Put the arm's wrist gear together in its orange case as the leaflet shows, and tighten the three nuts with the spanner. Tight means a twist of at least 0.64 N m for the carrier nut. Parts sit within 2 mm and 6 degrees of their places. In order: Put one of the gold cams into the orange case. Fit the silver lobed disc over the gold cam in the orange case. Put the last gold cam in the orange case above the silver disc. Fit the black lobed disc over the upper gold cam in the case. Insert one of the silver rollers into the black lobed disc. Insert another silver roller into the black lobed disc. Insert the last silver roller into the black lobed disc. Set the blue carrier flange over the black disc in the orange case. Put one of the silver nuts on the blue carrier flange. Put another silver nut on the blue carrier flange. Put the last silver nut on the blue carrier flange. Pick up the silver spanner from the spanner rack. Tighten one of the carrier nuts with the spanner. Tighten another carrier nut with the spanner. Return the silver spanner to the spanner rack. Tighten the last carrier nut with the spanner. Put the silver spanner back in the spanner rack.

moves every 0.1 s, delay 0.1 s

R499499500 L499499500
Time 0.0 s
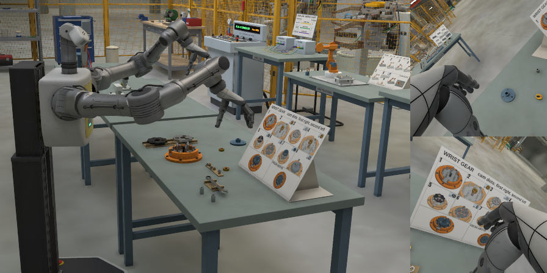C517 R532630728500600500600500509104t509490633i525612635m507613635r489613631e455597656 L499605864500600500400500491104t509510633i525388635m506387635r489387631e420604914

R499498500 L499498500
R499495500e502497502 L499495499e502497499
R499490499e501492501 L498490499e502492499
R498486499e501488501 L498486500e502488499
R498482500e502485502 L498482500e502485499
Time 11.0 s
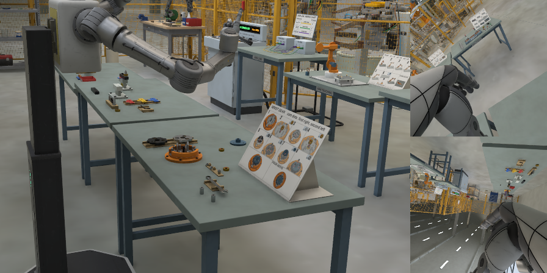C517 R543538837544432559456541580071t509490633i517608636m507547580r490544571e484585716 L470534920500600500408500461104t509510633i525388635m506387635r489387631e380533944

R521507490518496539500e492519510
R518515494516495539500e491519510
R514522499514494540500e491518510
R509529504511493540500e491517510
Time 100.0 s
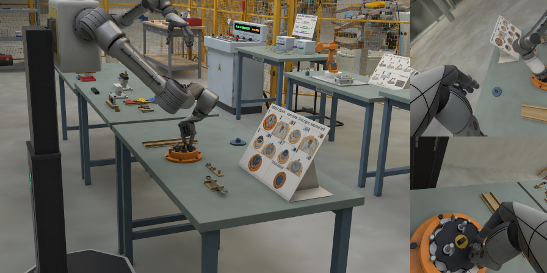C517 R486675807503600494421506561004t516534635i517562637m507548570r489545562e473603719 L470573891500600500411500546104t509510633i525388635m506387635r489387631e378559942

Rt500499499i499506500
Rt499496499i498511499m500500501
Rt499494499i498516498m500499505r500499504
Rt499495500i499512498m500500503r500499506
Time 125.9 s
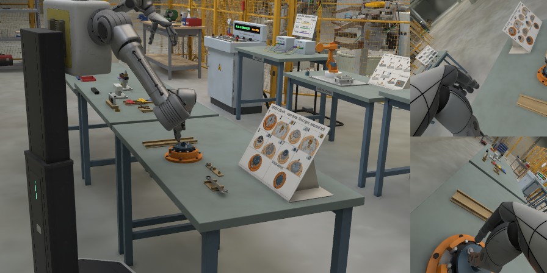C517 R475666802500600503475497597010t515532635i517569636m507546578r489544571e474611689 L451573895500600500402500522104t509510633i525388635m506387635r489387631e349559921

hold
Rt500499500i499502500
Rt498490501i498512502
Rt496475502i499527502
Rt495467500i500533500
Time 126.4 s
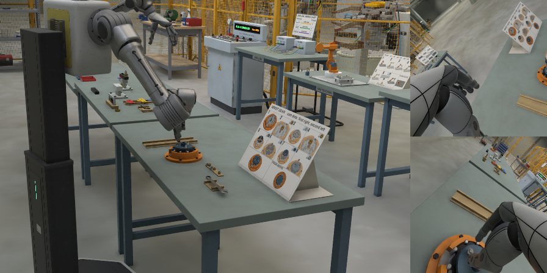C517 R475666802500600503475497597026t514522636i515582638m507547580r489544571e474611689 L450573895500600500402500522104t509510633i525388635m506387635r489387631e349559921

Rt495468497i501530496
hold
hold
hold
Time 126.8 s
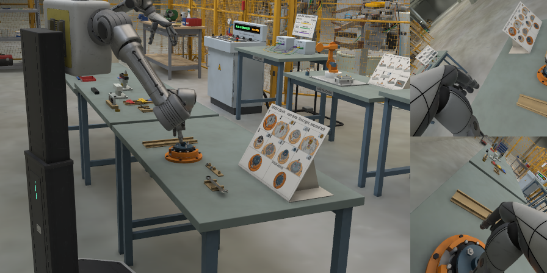C517 R475666802500600503475497597070t509491633i516607636m507547580r489544571e474611689 L450573895500600500402500522104t509510633i525388635m506387635r489387631e349559921

hold
R501497498500502500500t501505501i500500499
R502494497500504500500t501509501i500497500
R505493495500505500500t502511500i500494499
R507494492500507500500t502510500i500495499
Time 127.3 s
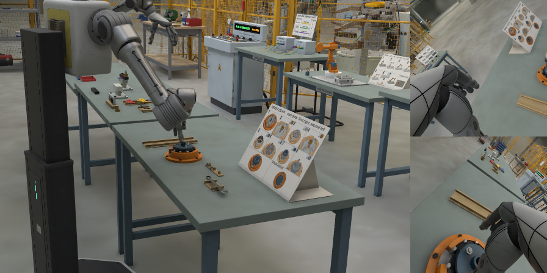C517 R475665801500600503479497598061t510497634i516602637m507547580r489544571e473611688 L451573895500600500402500522104t509510633i525388635m506387635r489387631e349559921

R511495489500509500500t502509499
R514495487500510500500t502509496i500496499
R515496485500511500500t503510492i500493496
R516497485499512500500t503510490i500490493
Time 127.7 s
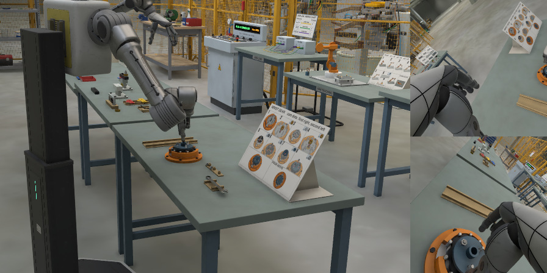C517 R481663796500600503492497600046t512510632i516596636m507547580r489544571e470610683 L450573895500600500402500522104t509510633i525388635m506387635r489387631e349559921

R515499485499512500500t503510492i500490490
R515499486500511500500t502510495i500491491e487503492
R515500486500511500500t501508499i500491495
R516501485499511499500t501505499i501490498
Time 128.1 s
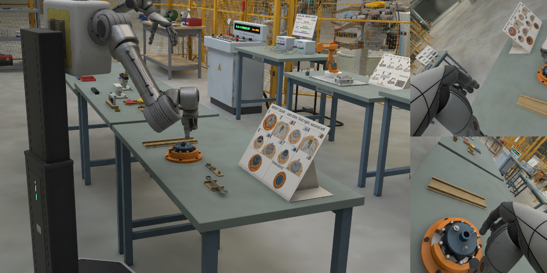C517 R488662790500600503510497599026t515523622i517582624m507547580r489544571e465611679 L451573895500600500402500522104t509510633i525388635m506387635r489387631e349559921

R516501485499512499500t500502500i501489500
R516502485499512500500t500502500i500495500
R515503486499511500500t500503500i500496500
R515503486499511499500i500498500
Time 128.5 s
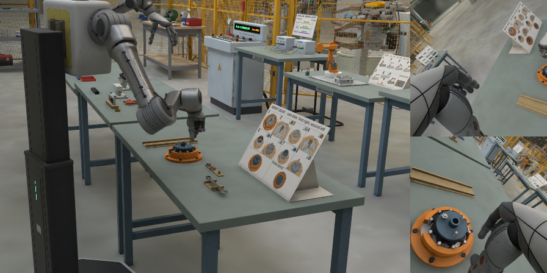C517 R495663784500600501527499596018t516526622i517572624m507547580r489544571e460611676 L450573895500600500402500522104t509510633i525388635m506387635r489387631e349559921

R515504486500512499500t501504500
R514505486500512500500i501496499
R514506486499511500500t500501500i500499500
R514508487499511500500t500501500
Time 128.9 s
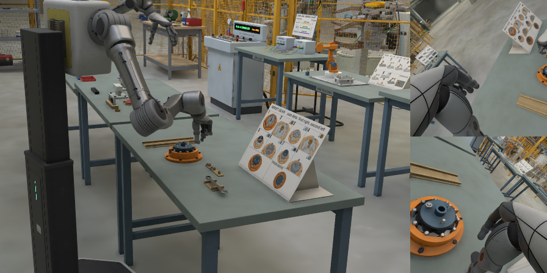C517 R502665778500600501543499590012t516530622i518569624m507547580r489544571e455613675 L450573895500600500402500522104t509510633i525388635m506387635r489387631e349559921

R513510488500511500500
R512512489500511500500
R508513492499509499500
R505513495499507499500
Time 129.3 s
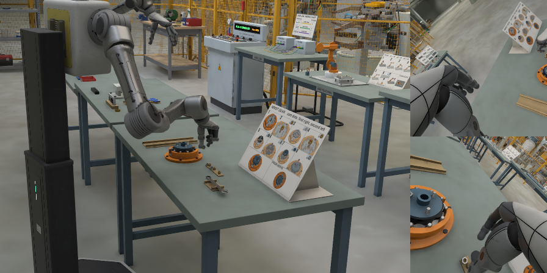C517 R508670773499600501557500582012t516531622i518570624m507547580r489544571e450617676 L451573895500600501402500522104t509510633i525388635m506387635r489387631e349559921

R502511497
R500508498
R499505499
hold
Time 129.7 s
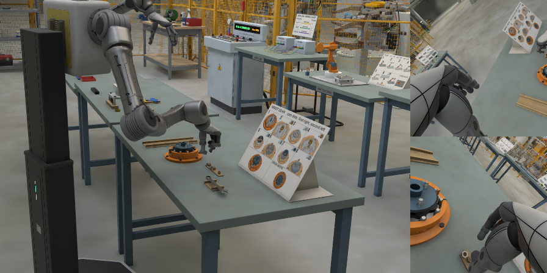C517 R509675772500600500561500579012t516531622i518570624m507547580r489544571e448619678 L451573895500600501402500522104t509510633i525388635m506387635r489387631e349559921

hold
hold
R499507499
R499515499500501500500
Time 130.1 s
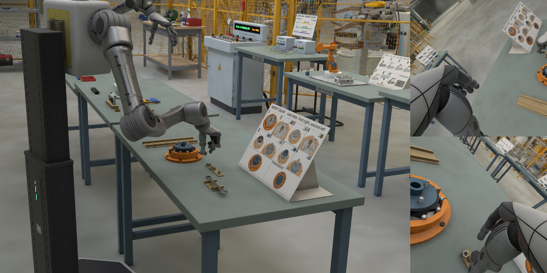C517 R509676772500600500561500579012t516531622i518570624m507547580r489544571e447619678 L451573895500600501402500522104t509510633i525388635m506387635r489387631e349559921

R500520499
R500520500
R499518500
R498514499
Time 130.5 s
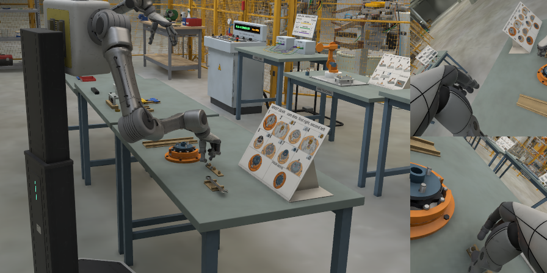C517 R509685772499600500561500579012t516531622i518570624m507547580r489544571e445621681 L451573895500600501402500522104t509510633i525388635m506387635r489387631e349559921

R499507499
hold
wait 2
Rt501503500i501496500
R499500499t501505500i501495500
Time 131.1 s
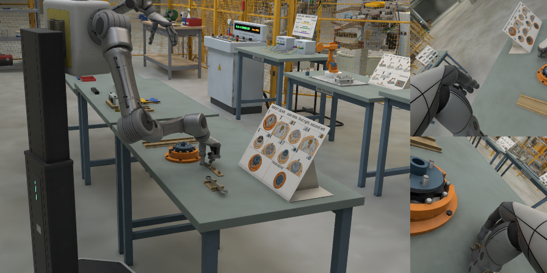C517 R509687772500600500561500579011t516531622i518570624m507547580r489544571e444622681 L451573895500600501402500522104t509510633i525388635m506387635r489387631e349559921

Ri501495500
Rt501505500i500495500
Rt501505500i500495500
Rt501505500i500495500
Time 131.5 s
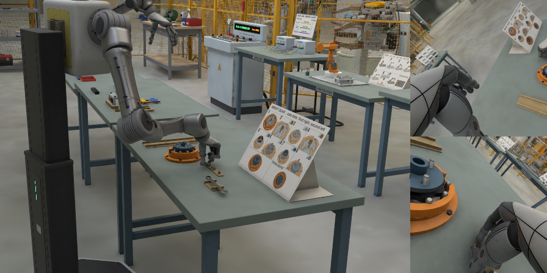C517 R509687772500600500561500579002t517537622i519563624m507547580r489544571e444622681 L451573895500600501402500522104t509510633i525388635m506387635r489387631e349559921

Rt500501500i500499499
Rt500503498i501496497m500500499r500500499
Rt500504498i501494497m500500497r500500497
Rt500505498
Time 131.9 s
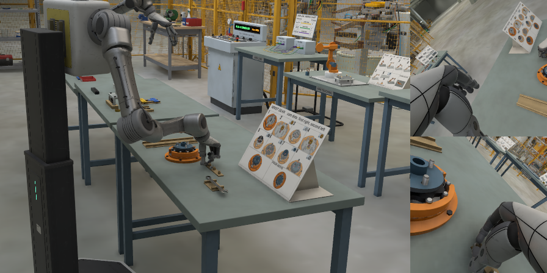C517 R509687772500600500561500579000t518538622i519562623m507547579r489544570e444622681 L451573895500600501402500522104t509510633i525388635m506387635r489387631e349559921

Rt500505499m500500497r500500497
Rt500505499m500500497r500500497
Rt500505499m500500497r500501497
Ri501496498
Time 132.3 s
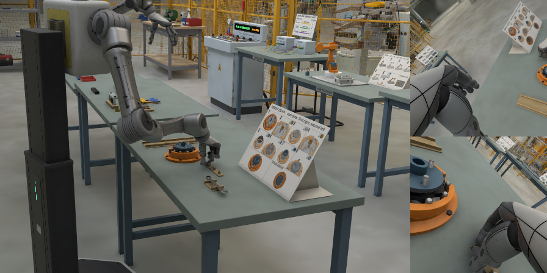C517 R509687772500600500561500579000t518538622i519562624m507547575r489544566e444622681 L450573895500600500402500522104t509510633i525388635m506387635r489387631e349559921

hold
R499495500
R499485500
R499474500501502500500
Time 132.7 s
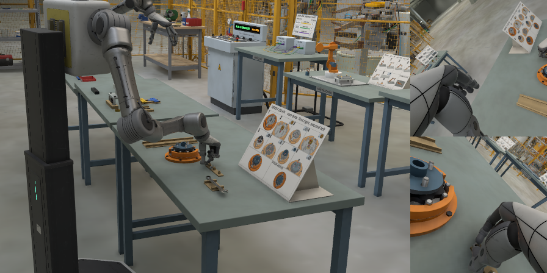C517 R509684772500600500562500579000t518538622i519561623m507547574r489545565e445621680 L451573895500600500402500522104t509510633i525388635m506387635r489387631e349559921

R497466501502505501500t501507497i501494498m500500498r500500499
R491465506503508503500
R483468514505511504500t501508497i501493497m500500497r500501498
R476474521505513504500t501509497i501492497m500501497r500501498
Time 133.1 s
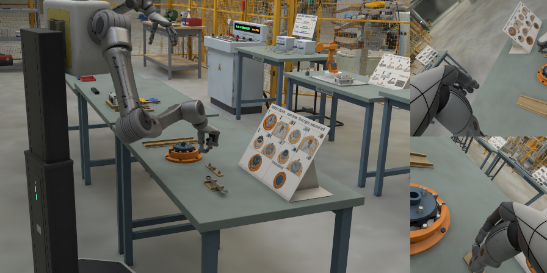C517 R505670775496600505570499571000t518538622i519561624m507547572r489545564e441623681 L451573895500600501402500522104t509510633i525388635m506387635r489387631e349559921

R472481525505513503500
R469488527505512503500t501510496i501492496m500501498r500501498
R467494527506512503500
R470499524505511503500
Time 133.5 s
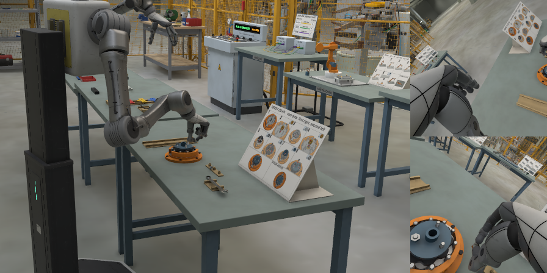C517 R492665787493599514583497556000t518539622i519561624m507549569r489546562e427631693 L450573895500600500402500522104t509510633i525388635m506387635r489387631e349559921

R476504520504509502500
R484508513503506501500
R493511505
R498509500
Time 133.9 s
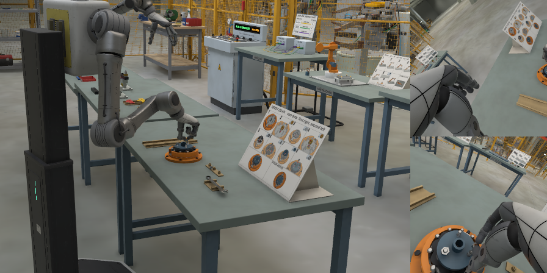C517 R485667794493598519588497548000t518539622i519561624m507549569r489546561e416634700 L450573895500600500402500522104t509510633i525388635m506387635r489387631e349559921

R499505499
Rt501509497m500500499r499500499
hold
hold
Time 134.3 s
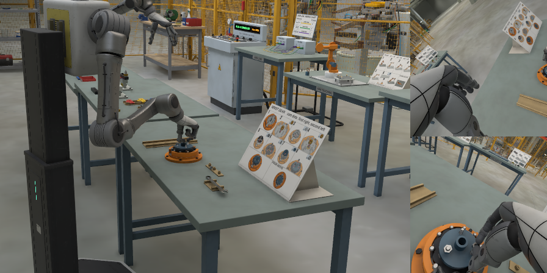C517 R485669794493598519588497548000t518539622i519561624m507549568r489546561e416634701 L450573895500600500402500522104t509510633i525388635m506387635r489387631e349559921

R499500498502500498500
R499501497503500496500
R499504498
R500507499
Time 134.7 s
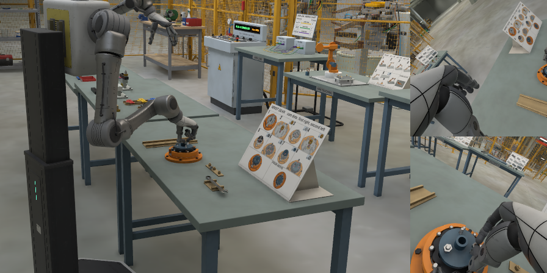C517 R485670794497598522587492548000t518539622i519561624m507548568r488546560e413634699 L450573895500600500402500522104t509510633i525388635m506387635r489387631e349559921

R500509499
R500508499
Rt500506498i501494497
R499501499t500504498i501495497
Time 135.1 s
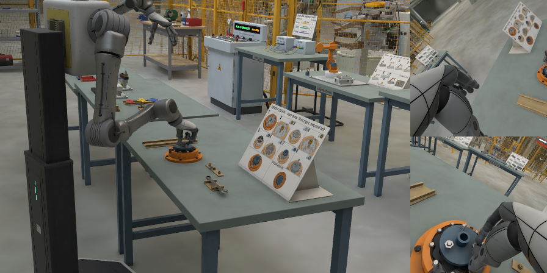C517 R485673793496598522587492548000t518539622i519562624m507548568r488546560e413634699 L450573895500600500402500522104t509510633i525388635m506387635r489387631e349559921

Rt500504498i501496498m500500501
Rt500504498m500500502r501499501
Rt500503499m500500501
Rt500501500i500499500r500500501
Rt500499500i500501500m500500499r499501499
hold
Rt500498500i500501500m500500499
Ri500502500
Rt499497500i499504500
Rt499495500i499507500m500499503r501499503
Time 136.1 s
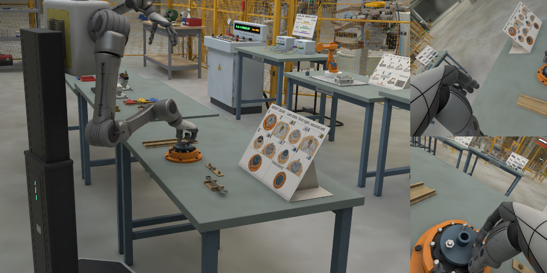C517 R484673794496598522587492548002t518537622i519564624m507548568r488547560e412634700 L450573895500600500402500522104t509510633i525388635m506387635r489387631e349559921

Ri499505500m500499507r501497507
Rm500498508r501497507
R500498499m500499508r500498507
R500493499t500499500
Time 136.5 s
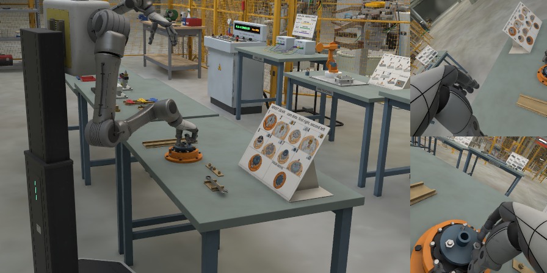C517 R485673794496598522587492548009t517533622i518569624m507547575r489544567e413634700 L450573895500600500402500522104t509510633i525388635m506387635r489387631e349559921

R500488499m499501503r500500503
R500485499m499501502
R500484499r500500501
R499490499m500500501
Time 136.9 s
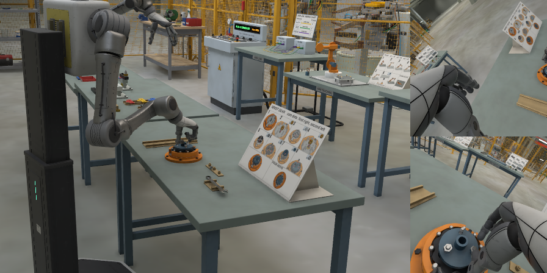C517 R485668794497598522587492548010t517532622i518570624m506547579r489543571e414634700 L450573895500600500402500522104t509510633i525388635m506387635r489387631e349559921

R499496499
R500499499
hold
hold
hold
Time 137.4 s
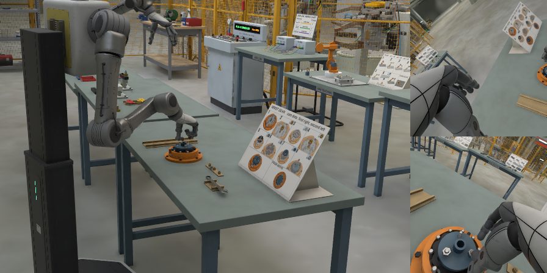C517 R485666794496598522587492548010t517532622i518570624m507547580r489543571e414634700 L450573895500600500402500522104t509510633i525388635m506387635r489387631e349559921

R502496496501498501500t500497500i500502499
R505492492502497501500
R513491484503494503500i500502500e527491474
R521493475504491504500e540484462
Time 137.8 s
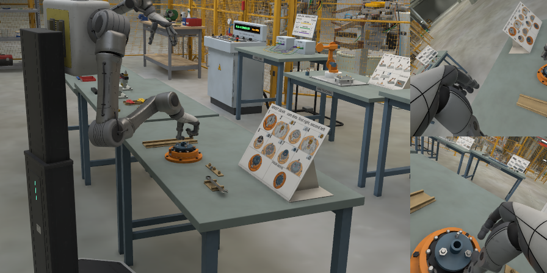C517 R487664791493597524585493552013t516530622i518572623m507547580r489543571e420632694 L450573895500600500402500522104t509510633i525388635m506387635r489387631e349559921

R529496468505488505500
R533499462506487507500
R535502460506486508500
R535506460505485508500
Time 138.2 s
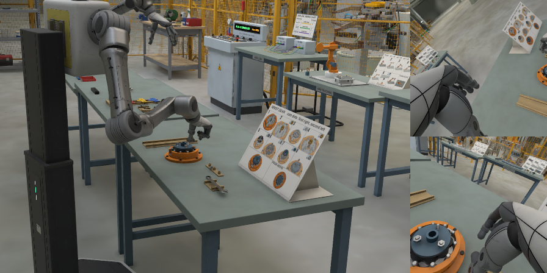C517 R500664776479594528574496567014t516529622i518572624m507547580r489543571e441617672 L451573895500600500402500522104t509510633i525388635m506387635r489387631e349559921

R535512461505485508500
R534516463505486508500e559446482
R529521469504488508500
R522524478503490506500
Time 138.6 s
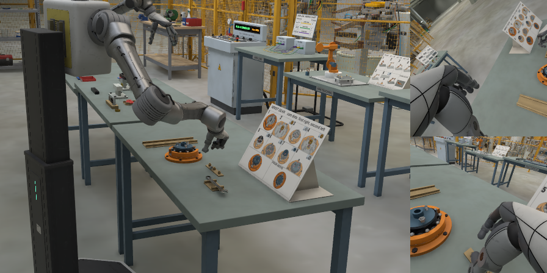C517 R513671761462588528558499581014t516529622i518572624m507547580r489543571e465596664 L451573895500600501402500522104t509510633i525388635m506387635r489387631e349559921

R512522488501494504500
R504517495500497502500
R500509498
R498503499
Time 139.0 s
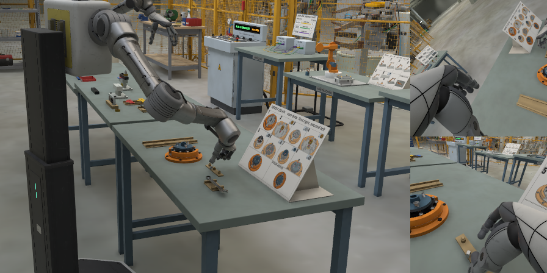C517 R516679758457586527553500585014t516529622i518572624m507547580r489543571e469598668 L451573895500600501402500522104t509510633i525388635m506387635r489387631e349559921

hold
hold
R496504502
R493508503
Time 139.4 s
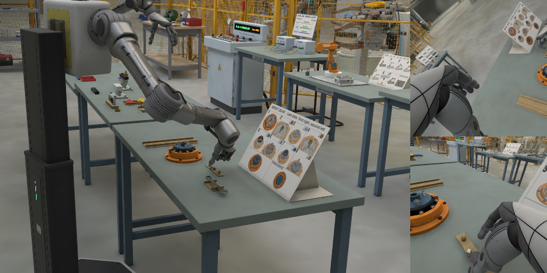C517 R515680758457586527553500585014t516529622i518572624m507547580r489543571e469598668 L451573895500600501402500522104t509510633i525388635m506387635r489387631e349559921

R492511504500501499500
R492512503
R494513502
R496511501
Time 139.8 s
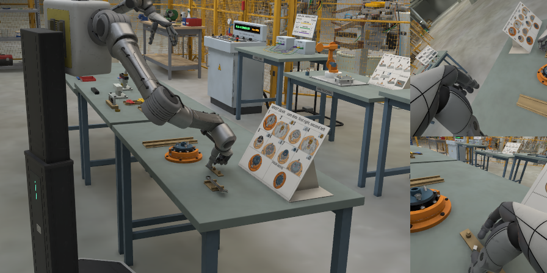C517 R513685760458587527554500584014t516529622i518572624m507547580r489543571e467602670 L451573895500600501402500522104t509510633i525388635m506387635r489387631e349559921

R498506501
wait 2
R499499499
Rt500501500i500498500
R500499500t501504500i500495500
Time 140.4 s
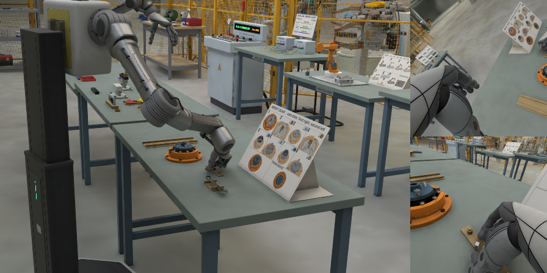C517 R512687760458587527554500584014t516529622i518572624m507547580r489543571e466603670 L451573895500600501402500522104t509510633i525388635m506387635r489387631e349559921

R500499501i500495500
Rt501504500i501495500
Rt501504500i501495500
Rt501504500i501495500
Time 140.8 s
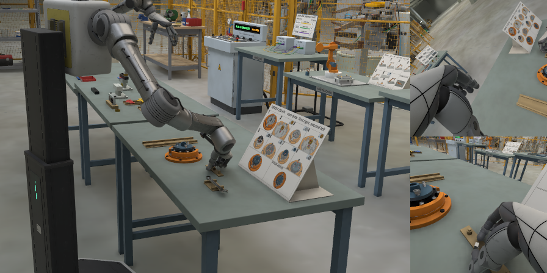C517 R513687760458587527554500584005t517535622i519565624m507547580r489543571e467603671 L451573895500600501402500522104t509510633i525388635m506387635r489387631e349559921

Rt501504500i500495500
Rt501504501i500495500
Rt500501500i500498499
Rt500504498i501495497m500500498r500501498
Rt500504498m500500496r500500497
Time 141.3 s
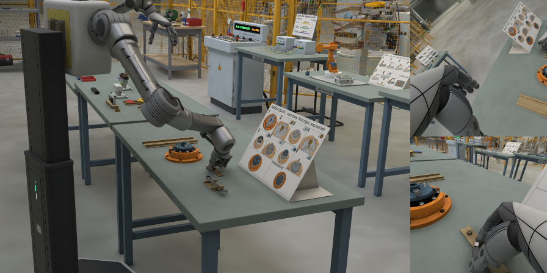C517 R513687760458587527554500584002t517537623i519563624m507547580r489543571e467603671 L451573895500600501402500522104t509510633i525388635m506387635r489387631e349559921

Rt501506498i501494497r500500497
Rt500505499i500495499m500500497r500500497
Rt500505499m500500497r500500497
Rt500505499m500500497r500500497
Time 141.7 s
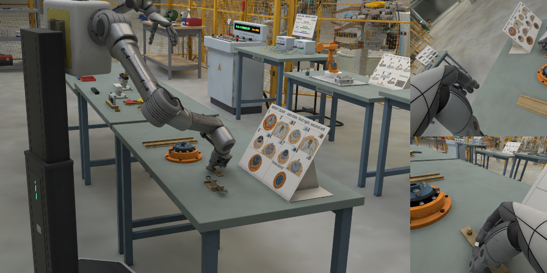C517 R513687760458587527554500584000t518537622i519562624m507547576r489544567e467603671 L451573895500600501402500522104t509510633i525388635m506387635r489387631e349559921

R499499500t500505499m500500497r500501497
R499491500m500500497r500501497
R499483499499500499500
R497484499495500493500t500506498i501495498m500501498r500501498
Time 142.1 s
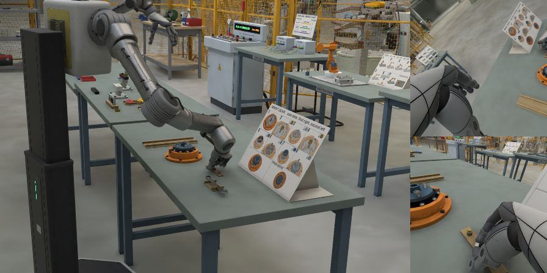C517 R513685760459587527554500584000t518538622i519561624m507547572r489545563e467600669 L451573895500600501402500522104t509510633i525388635m506387635r489387631e349559921

R495490499492500488500t500504499i501497499r500501500
R493493500491500485500t500503499m500501501
R492495500491500484500t500504498r500500502
R492496499490500483500t500504498i500496498
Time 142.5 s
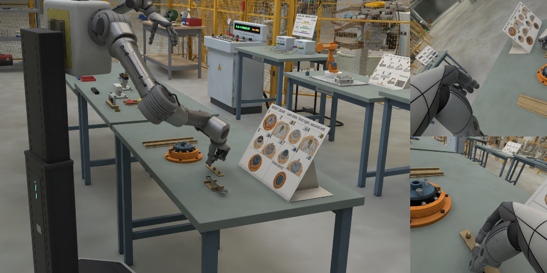C517 R512681759475595516554501584000t518538623i519561624m507548571r489545563e461601665 L451573895500600501402500522104t509510633i525388635m506387635r489387631e349559921

R492498498490500483500t500505498i500495498
R492499498490500483500t500506498m500500499r500500499
R492500498489500483500t500506498
R492500498489500483500t500506498m500500498
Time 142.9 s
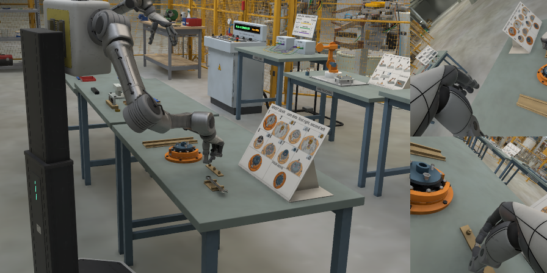C517 R510680758499600501554500584000t518538622i519561624m507548571r489545563e447610667 L451573895500600501402500522104t509510633i525388635m506387635r489387631e349559921

R492501498489500483500t500506498r500501499
R492502498489500483500
R492503498489500483500
R492504497489500484500
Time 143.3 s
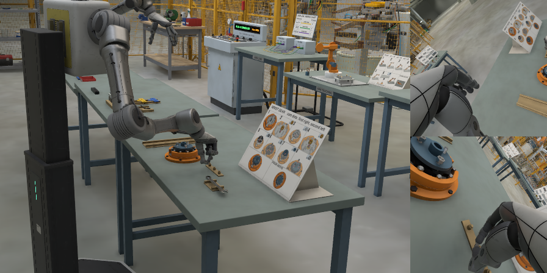C517 R508680757523596486554500584000t518538622i519561624m507548570r489546562e433619672 L451573895500600501402500522104t509510633i525388635m506387635r489387631e349559921

R492505498490500484500
R493506498490500483500
R495507498490500484500
R496509499491500487500t500506498
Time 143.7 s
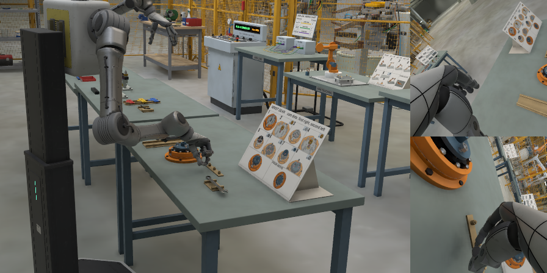C517 R506682756545585472554499584000t518538622i519561624m507548570r489546562e419625680 L450573895500600501402500522104t509510633i525388635m506387635r489387631e349559921

R497509499494500492500t500506498
R498506499497500496500t500505498
Rt500504499i501497499m500500501r500499501
Rt500504499m500500502r500499502
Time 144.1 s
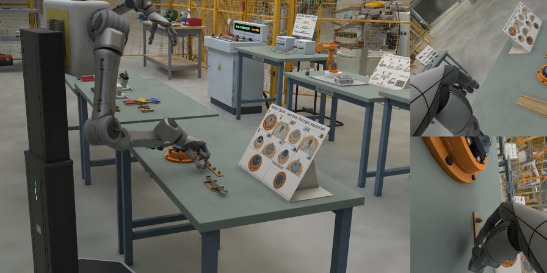C517 R506685755553577465554500584000t518538622i519561624m507548570r489546562e415627684 L450573895500600500402500522104t509510633i525388635m506387635r489387631e349559921

Rt500504499m500500503
R500500499t499504498r500499502
R500503499t499504498
R500506499t499504498
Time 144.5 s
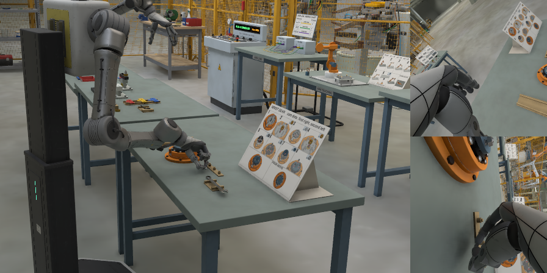C517 R506685755554577466554500584000t518538622i519561624m507548573r489545565e415627684 L450573895500600500402500522104t509510633i525388635m506387635r489387631e349559921

R499507499t499504498
R499506500t499504499m500499501
R499504500t499504499
Rt499504499
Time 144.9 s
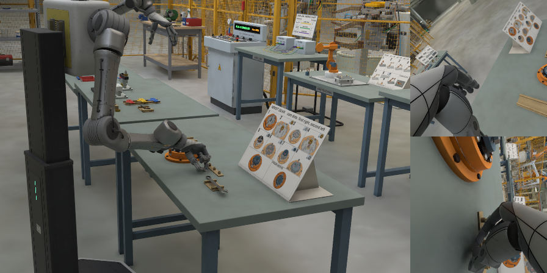C517 R506688756554577466554500584000t518538623i519561624m507547573r489544565e414628685 L450573895500600500402500522104t509510633i525388635m506387635r489387631e349559921

Rt500504498i500497499
Rt499505498
Rt500504499
Rt500501500i500499500
